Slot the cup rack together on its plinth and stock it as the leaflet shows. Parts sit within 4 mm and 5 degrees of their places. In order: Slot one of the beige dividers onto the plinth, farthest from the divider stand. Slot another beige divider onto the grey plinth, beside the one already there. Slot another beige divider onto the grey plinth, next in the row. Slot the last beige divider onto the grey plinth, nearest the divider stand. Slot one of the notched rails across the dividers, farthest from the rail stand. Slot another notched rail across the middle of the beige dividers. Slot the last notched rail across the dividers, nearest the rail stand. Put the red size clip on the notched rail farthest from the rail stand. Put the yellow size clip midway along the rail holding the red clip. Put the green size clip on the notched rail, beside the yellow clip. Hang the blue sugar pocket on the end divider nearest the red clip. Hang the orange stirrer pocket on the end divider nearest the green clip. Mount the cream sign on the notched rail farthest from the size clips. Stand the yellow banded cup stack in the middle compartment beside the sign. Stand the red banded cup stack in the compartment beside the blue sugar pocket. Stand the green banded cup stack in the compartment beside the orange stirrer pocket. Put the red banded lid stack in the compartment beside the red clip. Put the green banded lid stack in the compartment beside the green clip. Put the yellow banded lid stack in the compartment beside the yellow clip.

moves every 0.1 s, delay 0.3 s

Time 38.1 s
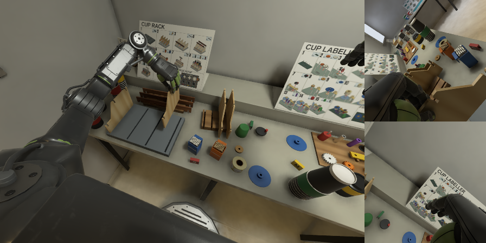C552 R599546315500600500534500594096t515488623i521606624m504606625r487607622l472604602e629548249 L489605373520597510415513550000t518460624i522444626m504447625r488450621l473450609e426580321 E520552

L454501489
L456502489
L461502491
L467502493
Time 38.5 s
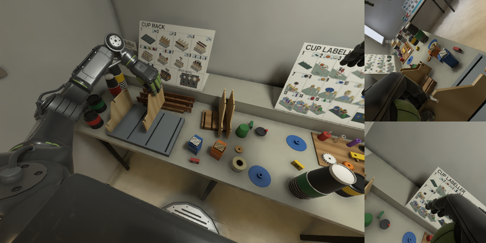C552 R599546315500600500534500594096t515488623i521606624m504606625r487607622l472604602e629548249 L471606370521597510415513550000t518460624i523444626m504447625r488450621l473450609e412579314 E520552

L476506495
L484510497t495466481i497523488m500508496r500505497
L492513498
L497514498
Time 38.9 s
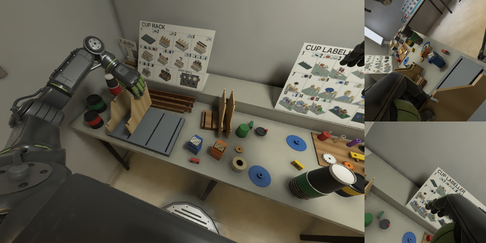C552 R599546315500600500534500594096t515488623i521606624m504606625r487607622l472604602e629548249 L452607366521597510415513550000t518460624i523444626m504447625r488450621l473450609e403577307 E520552

L500512498
L500508499t495467481i499524488m502509496
hold
hold
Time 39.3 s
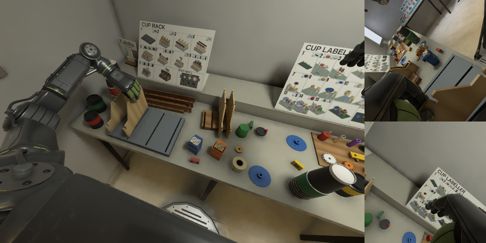C552 R599546315500600500534500594096t515488623i521606624m504606625r487607622l472604602e629548249 L447613365521597509415513550000t516460624i520444625m503447625r487450621l473450609e402578305 E520552

L501498498
hold
hold
L501499499
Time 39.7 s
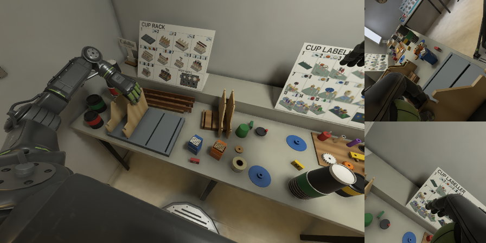C552 R599546315500600500534500594096t515488623i521606624m504606625r487607622l472604602e629548249 L447615365520597509415513550000t516460624i521445625m505447625r487450621l473450609e402579305 E520552

L502499499500501501500
hold
L503498499499501501500
L503498499499501502500
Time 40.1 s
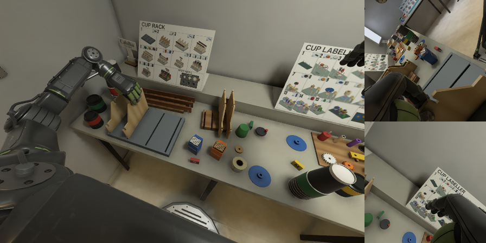C552 R599546315500600500534500594096t515488623i521606624m504606625r487607622l472604602e629548249 L447616365520597509415513550000t516460624i521445625m506447625r487450621l473450609e402579305 E520552

hold
L502499498500500501500
L502500498500500501500
hold
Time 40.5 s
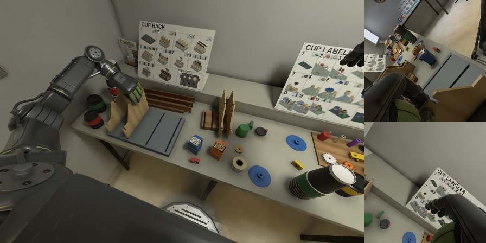C552 R599546315500600500534500594096t515488623i521606624m504606625r487607622l472604602e629548249 L448616365518598508415512552000t516460624i521445625m506447625r487450621l473450609e403579306 E520552

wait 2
L500498498
hold
L499499498
L499500499499501501500
